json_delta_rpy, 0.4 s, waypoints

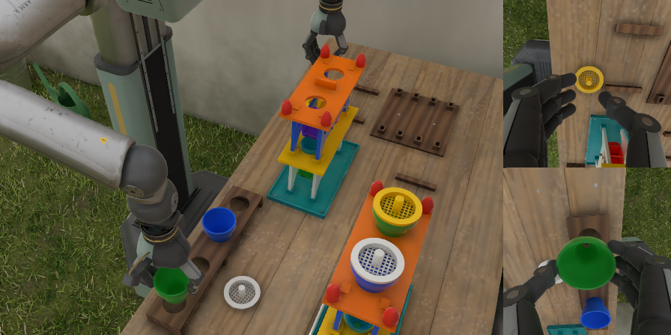R 317 -515 121, 0 0 -100, -100 1 0, 67, tips 0 -44 145, 23 34 147, 0 41 147, -23 33 147. L 329 256 146, -1 1 -100, 100 0 -1, 29, tips 0 24 145, 23 -22 147, 0 -22 147, -23 -22 146. Base. Camera 679 -890 943, -31 62 -72, 90 44 -1

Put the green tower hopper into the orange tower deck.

{"right": {"position": {"x": 84.6, "y": 83.7, "z": 77.5}, "rotation": {"roll": 0.0, "pitch": 0.2, "yaw": 0.1}, "grip": 0.42, "thumb": {"thumb_x": 0.0, "thumb_y": 36.3, "thumb_z": -8.8}, "index": {"index_x": 0.0, "index_y": -20.6, "index_z": -4.9}, "middle": {"middle_x": 0.0, "middle_y": -20.3, "middle_z": -3.0}, "ring": {"ring_x": 0.0, "ring_y": -21.7, "ring_z": -5.0}}, "left": {"position": {"x": 0.8, "y": 0.2, "z": -0.3}, "thumb": {"thumb_x": 0.0, "thumb_y": -0.1, "thumb_z": 0.0}, "index": {"index_x": 0.0, "index_y": -0.1, "index_z": -0.1}, "middle": {"middle_x": 0.0, "middle_y": 0.1, "middle_z": 0.1}, "ring": {"ring_x": 0.0, "ring_y": 0.3, "ring_z": 0.0}}, "base": {"forward": -0.1, "left": 0.0, "turn_left": 0.0}}
